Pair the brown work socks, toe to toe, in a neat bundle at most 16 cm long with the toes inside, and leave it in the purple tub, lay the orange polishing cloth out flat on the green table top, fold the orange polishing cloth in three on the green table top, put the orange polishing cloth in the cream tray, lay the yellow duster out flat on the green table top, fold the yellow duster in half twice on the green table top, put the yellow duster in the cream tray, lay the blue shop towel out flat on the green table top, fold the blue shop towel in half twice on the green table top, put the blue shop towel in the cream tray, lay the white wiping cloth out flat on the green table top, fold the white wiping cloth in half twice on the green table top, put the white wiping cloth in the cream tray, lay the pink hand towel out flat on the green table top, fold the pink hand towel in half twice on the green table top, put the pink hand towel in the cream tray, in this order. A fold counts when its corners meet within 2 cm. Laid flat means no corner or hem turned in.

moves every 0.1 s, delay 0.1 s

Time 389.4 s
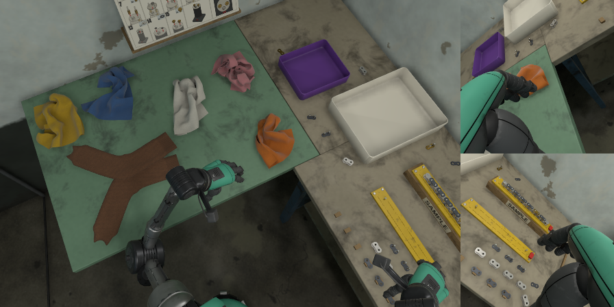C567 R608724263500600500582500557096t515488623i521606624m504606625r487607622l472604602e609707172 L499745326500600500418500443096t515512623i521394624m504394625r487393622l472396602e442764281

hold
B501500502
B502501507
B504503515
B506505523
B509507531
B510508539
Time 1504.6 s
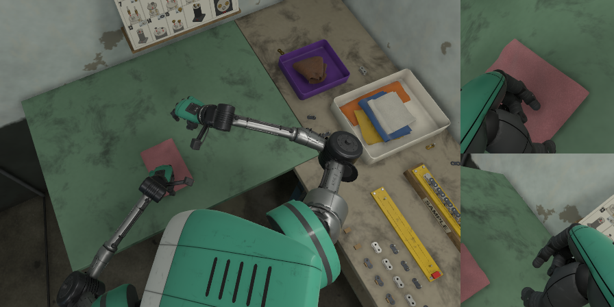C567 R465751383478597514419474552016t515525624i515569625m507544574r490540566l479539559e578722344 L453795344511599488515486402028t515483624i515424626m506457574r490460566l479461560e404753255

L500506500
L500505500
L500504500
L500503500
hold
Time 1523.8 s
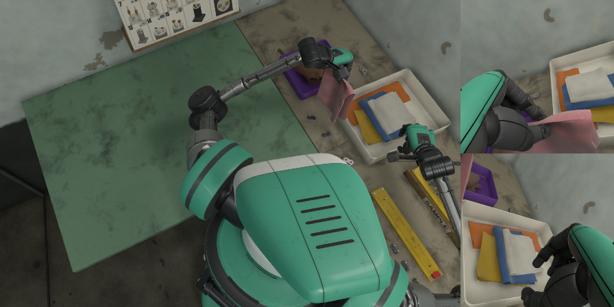C567 R642752362505597525519474595016t515525624i515569625m507544574r490540566l479539559e647722244 L598733410526596488422514438000t516462625i518447626m506455563r490457556l478458551e492731388

B510491447
B510492454
B508493462
B507494469
B504496478
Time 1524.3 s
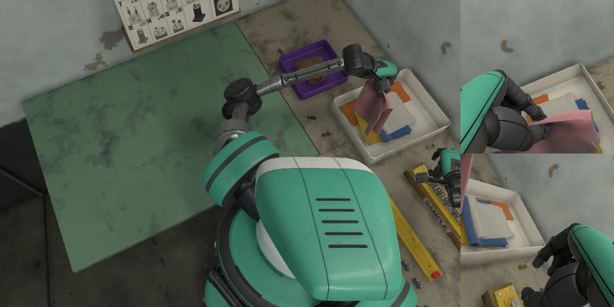C567 R659752345508597524533474591016t515525624i515569625m507544574r490540566l479539559e646722227 L624733399524596484414514451000t516462625i518447626m506455563r490457556l478458551e515731394

B503498485
hold
hold
hold
hold
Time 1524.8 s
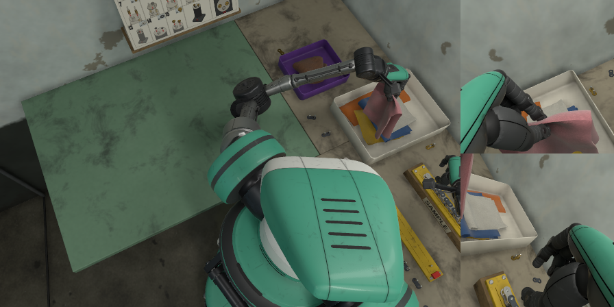C567 R661751342509597524535474590016t515525624i515569625m507544574r490540566l479539559e646722224 L627733397524596484413514453000t516462625i518447626m506455563r490457556l478458551e519731394

hold
hold
hold
hold
hold
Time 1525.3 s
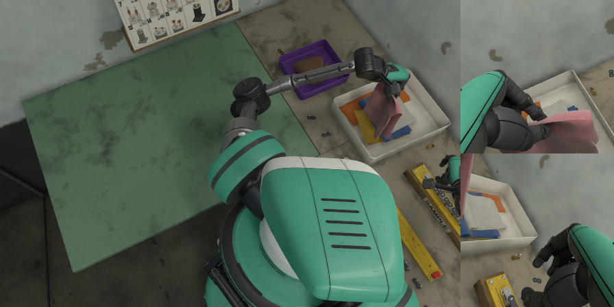C567 R661751342509597524535474590016t515525624i515569625m507544574r490540566l479539559e646722224 L627733397524596484413514453000t516462625i518447626m506455563r490457556l478458551e519731394

hold
hold
hold
hold
hold
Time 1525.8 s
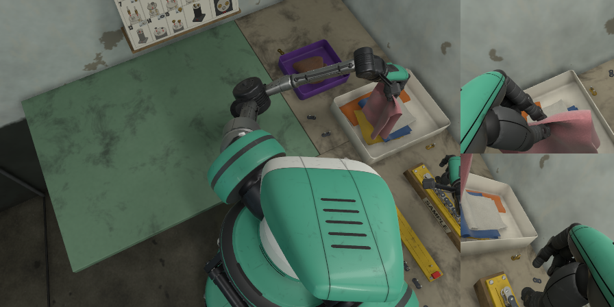C567 R661751342509597524535474590016t515525624i515569625m507544574r490540566l479539559e646722224 L627733397524596484413514453000t516462625i518447626m506455563r490457556l478458551e519731394

hold
hold
hold
hold
hold
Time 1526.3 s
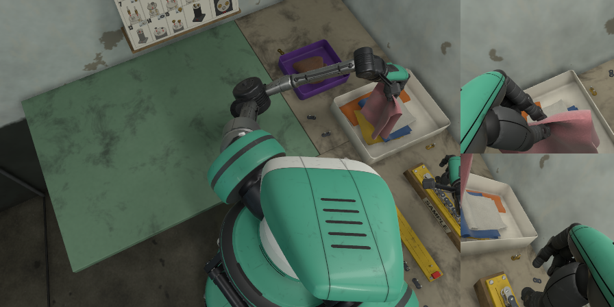C567 R661751342509597524535474590016t515525624i515569625m507544574r490540566l479539559e646722224 L627733397524596484413514453000t516462625i518447626m506455563r490457556l478458551e519731394

hold
hold
hold
hold
hold
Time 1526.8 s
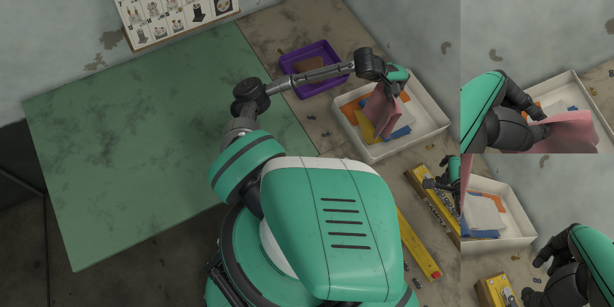C567 R661751342509597524535474590016t515525624i515569625m507544574r490540566l479539559e646722224 L627733397524596484413514453000t516462625i518447626m506455563r490457556l478458551e519731394

hold
hold
hold
hold
hold
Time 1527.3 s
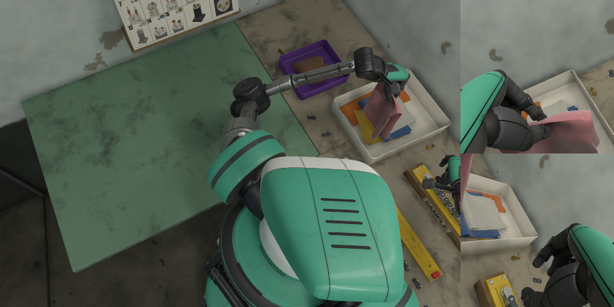C567 R661751342509597524535474590016t515525624i515569625m507544574r490540566l479539559e646722224 L627733397524596484413514453000t516462625i518447626m506455563r490457556l478458551e519731394

hold
hold
hold
hold
hold
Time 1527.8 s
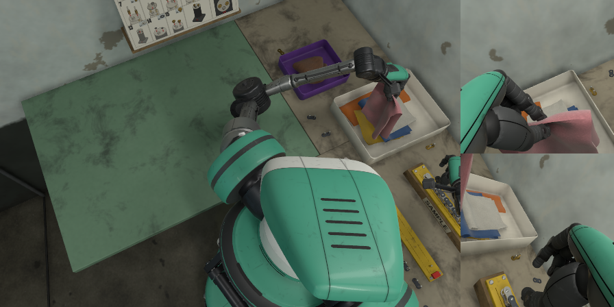C567 R661751342509597524535474590016t515525624i515569625m507544574r490540566l479539559e646722224 L627733397524596484413514453000t516462625i518447626m506455563r490457556l478458551e519731394

hold
hold
hold
hold
hold
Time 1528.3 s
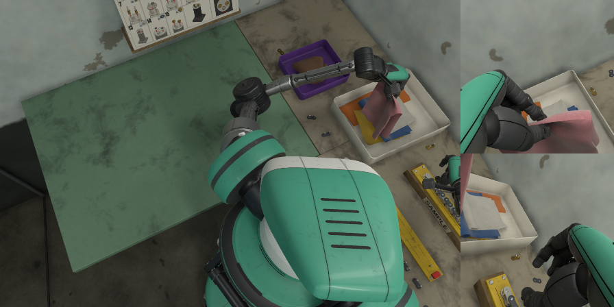C567 R661751342509597524535474590016t515525624i515569625m507544574r490540566l479539559e646722224 L627733397524596484413514453000t516462625i518447626m506455563r490457556l478458551e519731394

L501500501
L507501507502500497500
L514502513504501493500
L518503516504501491500
L519504517504501491500
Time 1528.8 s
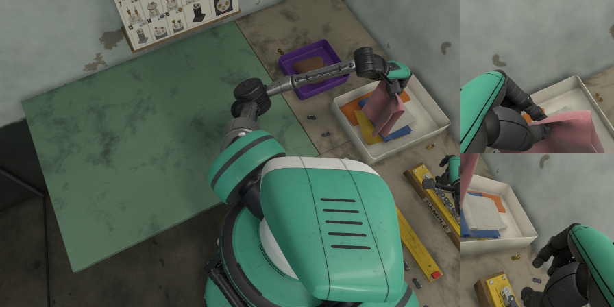C567 R661751342509597524535474590016t515525624i515569625m507544574r490540566l479539559e646722224 L632734401531594487414522455000t516462625i518447626m506455563r490457556l478458551e520732393

L519504516505500491500
L519505515505500490500
L519505515504501490500
L519505516504501491500
L520506516505500491500
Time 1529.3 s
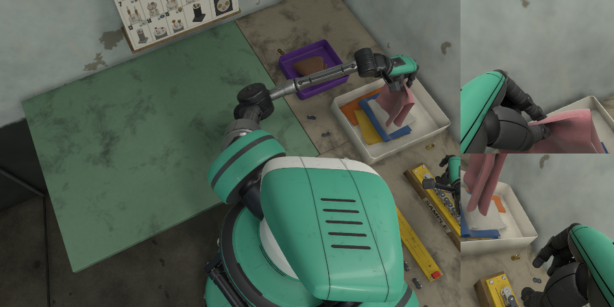C567 R661751342509597524535474590016t515525624i515569625m507544574r490540566l479539559e646722224 L642736410545589493418538458000t516462625i518447626m506455563r490457556l478458551e523735391

L520507515505500491500
L521508516505500490500
L521509516505499490500
L520510516505499491500
L519510515504500491500
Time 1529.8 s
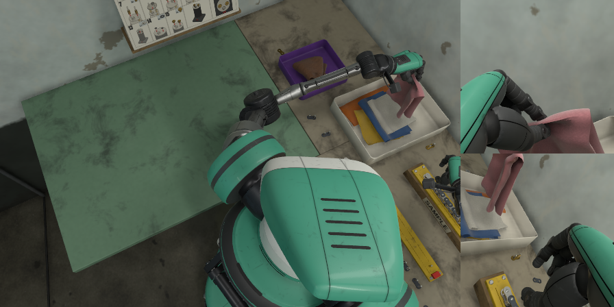C567 R661751342509597524535474590016t515525624i515569625m507544574r490540566l479539559e646722224 L653740418558581501425554462000t516462625i518447626m506455563r490457556l478458551e529738388

L517509512504500490500
L514509510505499491500
L512509507504499493500
L510508507503500494500
L509507505502500495500
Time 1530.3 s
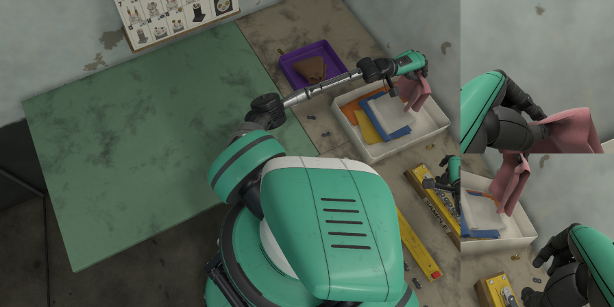C567 R661751342509597524535474590016t515525624i515569625m507544574r490540566l479539559e646722224 L661745423568573506433566466000t516462625i518447626m506455563r490457556l478458551e533739386

L508507505502500496500
L507507503502500496500
L504507503502500497500
L502505501501500498500
hold
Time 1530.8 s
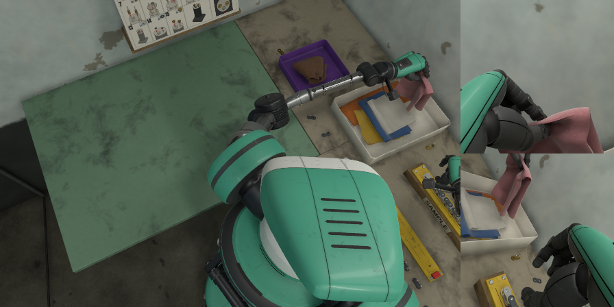C567 R662751342509597524535474590016t515525624i515569625m507544574r490540566l479539559e646722224 L664748425572569508437570468000t516462625i518447626m506455563r490457556l478458551e535738386

L500499500
hold
hold
hold
hold
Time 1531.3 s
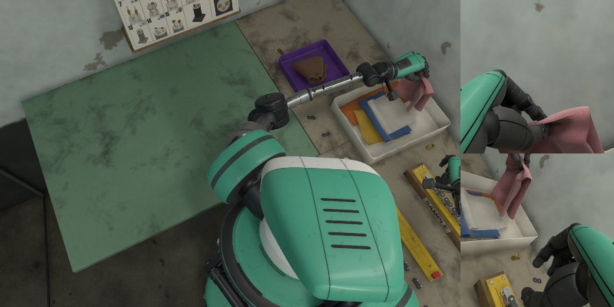C567 R661751342509597524535474590016t515525624i515569625m507544574r490540566l479539559e646722224 L664748425573568508437571468000t516462625i518447626m506455563r490457556l478458551e535738386

hold
L500499499
hold
hold
hold
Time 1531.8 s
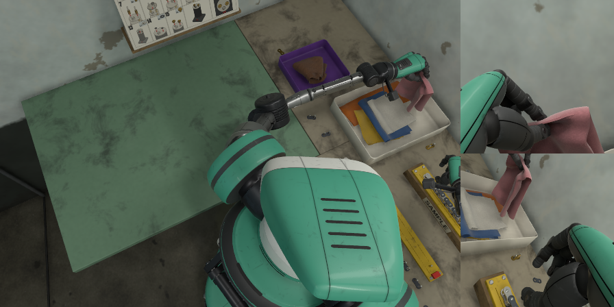C567 R661751342509597524535474590016t515525624i515569625m507544574r490540566l479539559e646722224 L664748425573568508437571468000t516462625i518447626m506455563r490457556l478458551e535738386

hold
hold
hold
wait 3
L503502500
L505505500
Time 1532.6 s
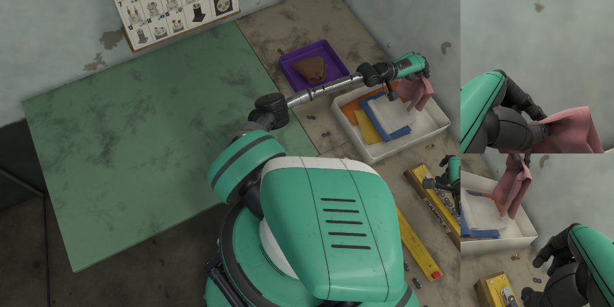C567 R661751342509597524535474590016t515525624i515569625m507544574r490540566l479539559e646722224 L664748425573568508437571468000t516462625i518447626m506455563r490457556l478458551e536738386

L506507500
L504508500
L503507500
L501506499
L499505499
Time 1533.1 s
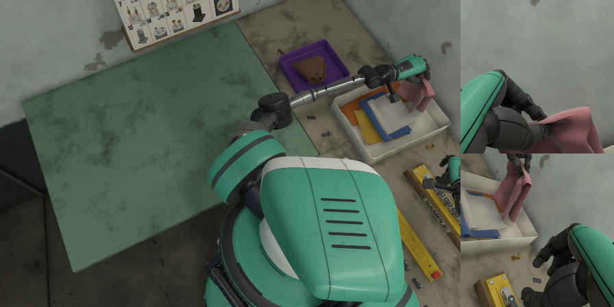C567 R662751342509597524535474590016t515525624i515569625m507544574r490540566l479539559e646722224 L667752425573568508437571468000t516462625i518447626m506455563r490457556l478458551e538737385

L496506498500500499500
L493506497
L491506496
L490505495500500499500
L490505494501500499500
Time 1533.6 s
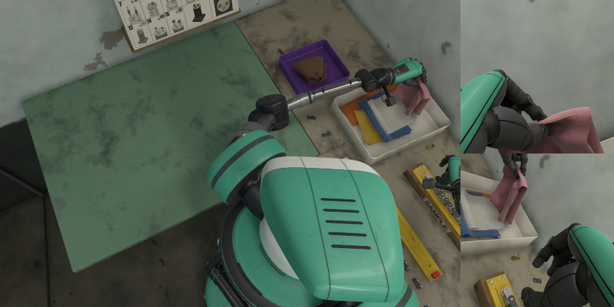C567 R661751342509597524535474590016t515525624i515569625m507544574r490540566l479539559e646722224 L664754424573568508438571468000t516462625i518447626m506455563r490457556l478458551e534740385

L490506494
L491507495
L490507495
L490507495
L489508495
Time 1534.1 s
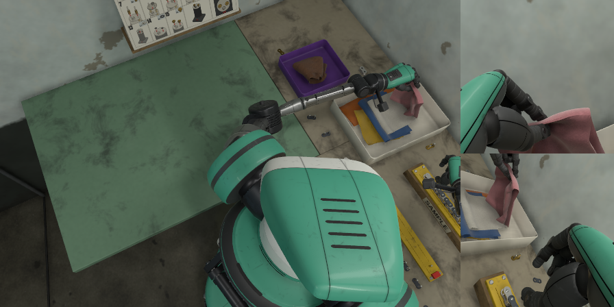C567 R662751342509597524535474590016t515525624i515569625m507544574r490540566l479539559e646722224 L659758421574567508438572469000t516462625i518447626m506455563r490457556l478458551e529746383

L489509494
L488510494
L488510493
L488511494499500501500
L487512493
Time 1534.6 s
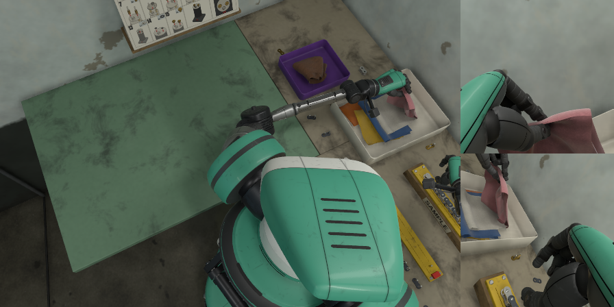C567 R661751342509597524535474590016t515525624i515569625m507544574r490540566l479539559e646722224 L653763418574567508438572469000t516462625i518447626m506455563r490457556l478458551e523750380

L487512494
L487513493500500501500
L487513494499500501500
L487513493499500502500
L487513494499500502500
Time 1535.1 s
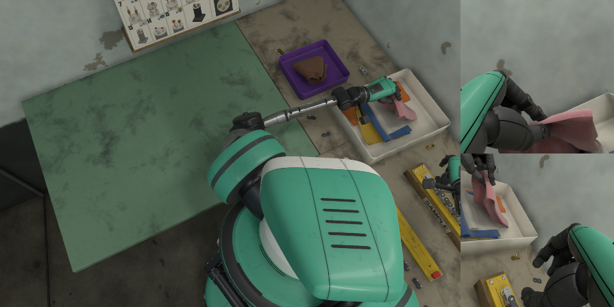C567 R661751342509597524535474590016t515525624i515569625m507544574r490540566l479539559e646722224 L647769415572569508437570467000t516462625i518447626m506455563r490457556l478458551e516754377

L488513493499500502500
L488513494499500502500
L489512494499501503500
L490510496499500503500
L491509496498500503500
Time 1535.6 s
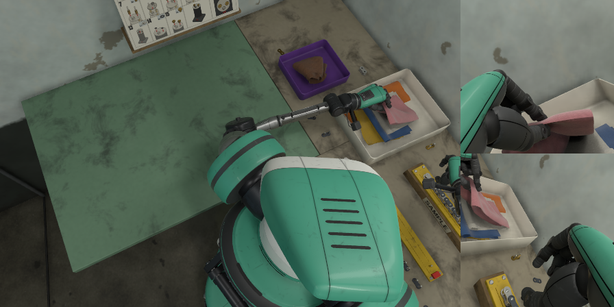C567 R661751342509597524535474590016t515525624i515569625m507544574r490540566l479539559e646722224 L641776412569572506434567467000t516462625i518447626m506455563r490457556l478458551e511756375

L491508496498500503500
L491508496499500503500
L492507496499500503500
L493507496498500503500
L493506497498500503500
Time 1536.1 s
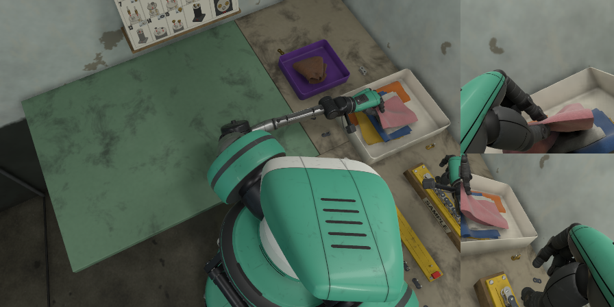C567 R661751342509597524535474590016t515525624i515569625m507544574r490540566l479539559e646722224 L636780410566575504431563465000t515462625i518447626m506455563r490457556l478458551e508758373

L493506496498500503500
L493506496499500503500
L493506496499500504500
L495503498
hold
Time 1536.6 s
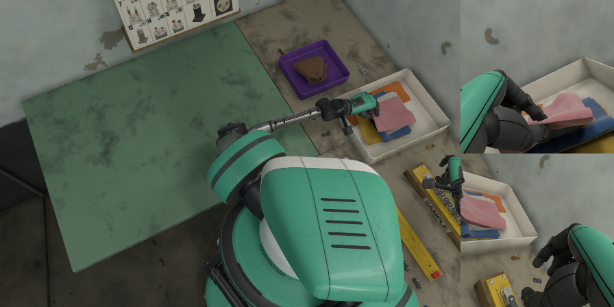C567 R661751342509597524535474590016t515525624i515569625m507544574r490540566l479539559e646722224 L633783408561579502427558463000t515462625i518447626m506455563r490457556l478458551e506759371

hold
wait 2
L501501500498500503500
L501502500497500506500
L501503500496500508500
L500503500496500507500
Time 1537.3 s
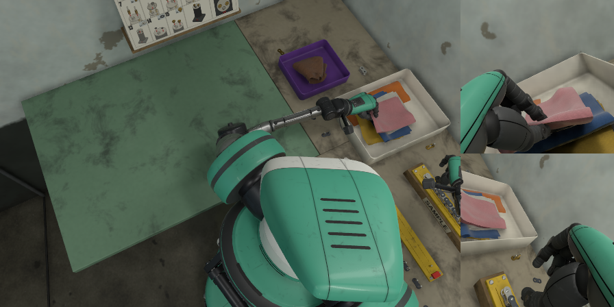C567 R661751342509597524535474590016t515525624i515569625m507544574r490540566l479539559e646722224 L633785408557582500424552461000t515462625i518447626m506455563r490457556l478458551e508759372

hold
L500500499499500502500
hold
L500499500
hold
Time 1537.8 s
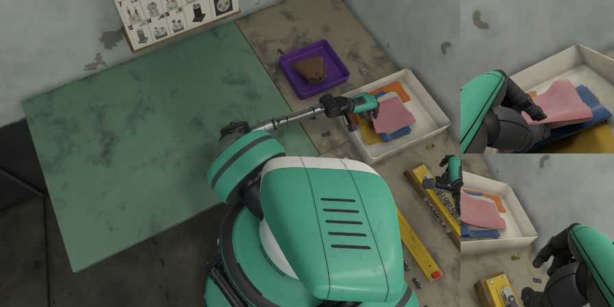C567 R661751342509597524535474590016t515525624i515569625m507544574r490540566l479539559e646722224 L633785408552585497421547460000t515462625i518447626m506455563r490457556l478458551e509758372

Lt501486495i501513495m500500501r500500501
L499501499t500492497i499506497m500501505l500500503
L497502499t500498498i498498499m500502508r500502505l501502507
L496502498500500501500t500505499i497488501m500500506r500503508l501502504
L496501499t501499499i499494500m500500506l500501502
L496500498499500501500t500504500i498488499m500500505r500501505l500500502
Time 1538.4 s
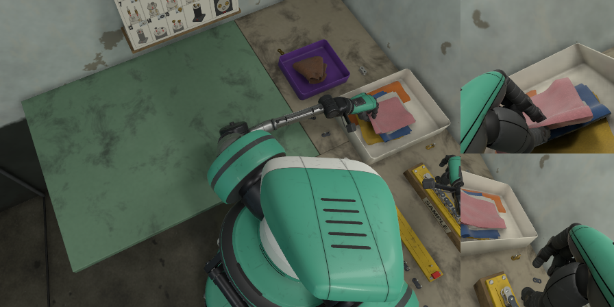C567 R661751342509597524535474590016t515525624i515569625m507544574r490540566l479539559e646722224 L632786407552586497421546460000t515465624i516445627m506456570r490460563l479460556e508758372

L495500498499500502500t500501500i499493500r500500502
L494499498499500503500t500506500i499492498m500500501
L494497498498500503500t500501500i500500499l500500501
L493496497498500503500t500505500i500496499
L493496496498500504500
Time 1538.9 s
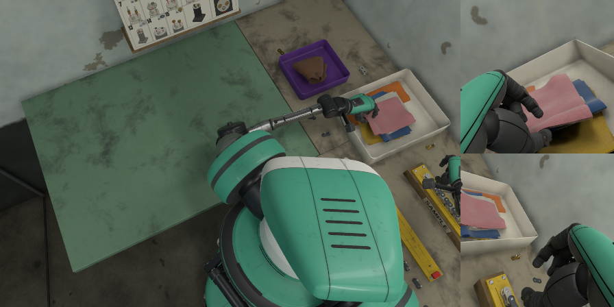C567 R661751342509597524535474590016t515525624i515569625m507544574r490540566l479539559e646722224 L629786406548587495419542459007t515469624i515437625m506456574r490460566l478460559e506758372

L493495496498500504500t500504500i500496500
L494494496498500504500t500503500i500497500
L495492497498500503500l501501501
L495490498499500503500t500502500
L495487498499501503500
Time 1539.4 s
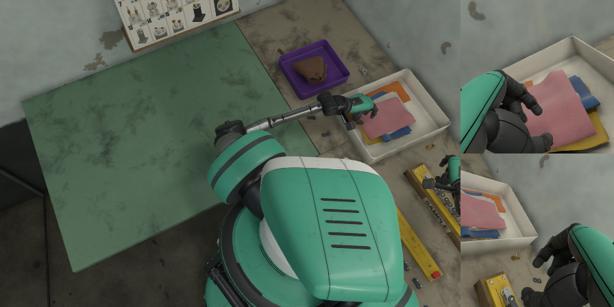C567 R661751342509597524535474590016t515525624i515569625m507544574r490540566l479539559e646722224 L626783404543590493417536457015t515474624i515432625m506457574r490460566l479461560e504757373

L496485498498501503500i499499500
L498483498498500503500
L499482500498500503500t500501500i499498500
L500481500499500504500i500499500
L501481501499500504500t500501500i500498500
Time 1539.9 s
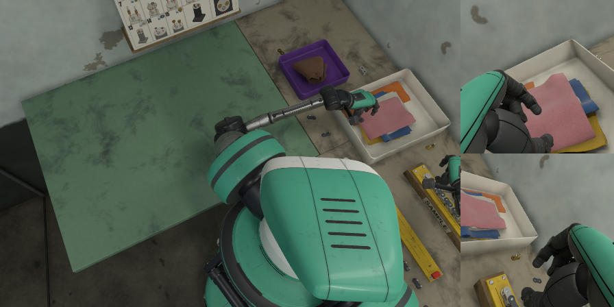C567 R661751342509597524535474590016t515525624i515569625m507544574r490540566l479539559e646722224 L624775404538592490415531457017t515475624i515431625m506457574r490460566l479461560e505755377

L503479502498500503500
L503478503498500503500t500501500
L504476504498500504500
L505475505498500504500t500502500i500499500
L506473506498500503500
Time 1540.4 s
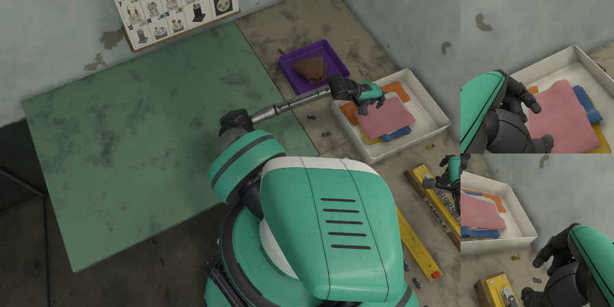C567 R661751342509597524535474590016t515525624i515569625m507544574r490540566l479539559e646722224 L625764405532594487413524456019t514477624i515429625m506457574r490460566l479461560e511751381

L505478504499500502500
L502488502
hold
hold
L500499500
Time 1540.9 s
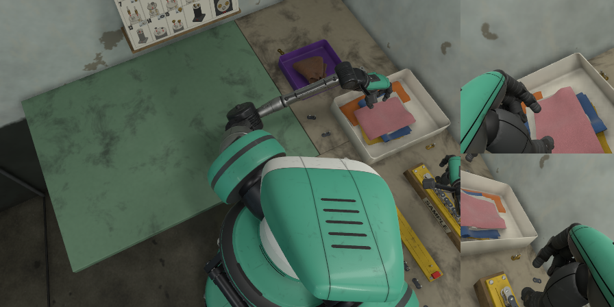C567 R661751342509597524535474590016t515525624i515569625m507544574r490540566l479539559e646722224 L627757406530594486413521456020t514478624i515429625m506457574r490460566l479461560e514748383

Rt500496500i499504500 L499499502t501503500i500497500
R498498498t500494500i499506500 L494498510501502500500t501505500i500495500
R496497496500501500500t500496500i500503500 L488496520502504499500t500503500i500497500
R494496495t500493500i500506500 L485495526502505499500t500507500i500494500
R494497495500502500500t500497500i500503500 L484495527502505498500t500503500i500498500
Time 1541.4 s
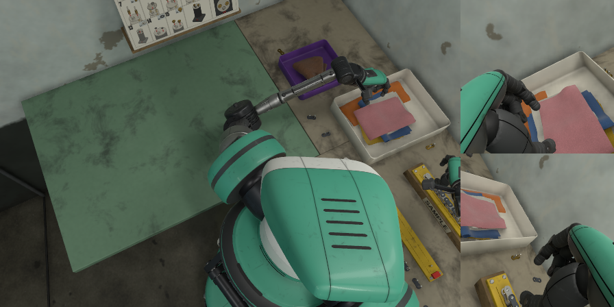C567 R660751341510597524536474590025t515519624i515575625m507544574r490540566l479539559e646721223 L623756413530594487411523460028t515483624i515423625m506457574r490460566l479461560e512746385

R494496495t500493500i500507500 L484495527502505498500t500507500i500493500
R495497495t500498500i500502500 L483495527502505499500t500502500i500498500
R494496495500501500500t500493500i500507500 L484495526502505499500t500506500i500493500
R495497495t500498500i500502500 L484495527503505498500t500502500i500498500
R494496495500501500500t500493500i500507500 L484496527503505498500t500507500i500494500
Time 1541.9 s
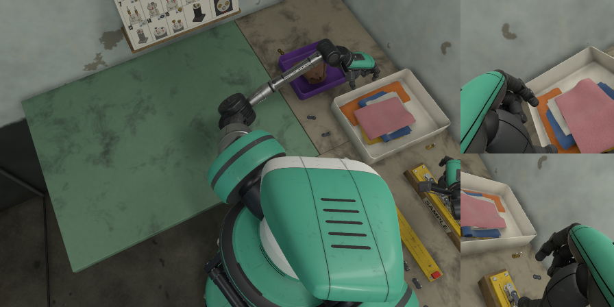C567 R657749338510596524538474589037t514511624i515583625m507544574r490540566l479539559e645721221 L615754426532594488409527469039t515490624i515416625m506457574r490460566l479461560e508743388

R495497495500501500500t500498500i500501500 L484496528502504499500t500502500i500499500
R494497495t500493500i500506500 L484496527502504499500t500507500i500494500
R495497495500501500500t500498500i500501500 L484495527502505499500t500502500i500498500
R495496494500502500500t500494500i500506500 L484495527503505498500t500507500i500493500
R495496495t500490500i500510500 L485495525502504498500t500511500i500489500
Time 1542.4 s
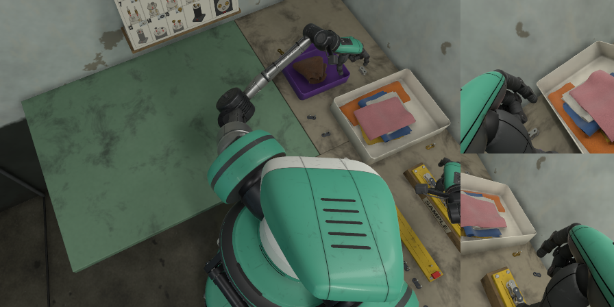C567 R655747336511596524540474588046t515505624i515588625m507544574r490540566l479539559e645720218 L607752440533594489407530478049t515497625i515410625m506457574r490460566l479461560e507739391

R496498497t500486500i500512500 L490497516501503499500t500515499i500487500
Rt501486499i501513498 Lt500511498i500490498
R500500499
hold
L500499500
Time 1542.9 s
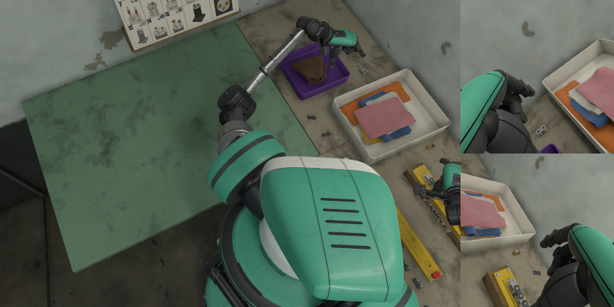C567 R654747335511596524540474588071t515488623i516605624m507544574r490540566l479539559e644720218 L604751444533594489407531481069t515512623i515399625m506457574r490460566l479461560e508737391

hold
hold
L500500500
hold
hold
